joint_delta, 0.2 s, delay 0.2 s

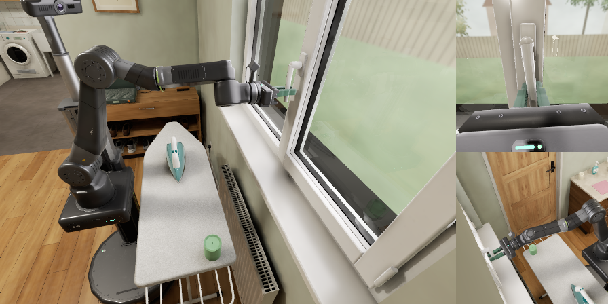R joints -79 33 51 61 13 115, 199 773 1436, -1 100 -1, 100 2 7, 17. Torso joints 541. Camera 811 384 1704, -76 22 -62, 25 97 4

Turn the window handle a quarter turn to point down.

R482501499522500532483
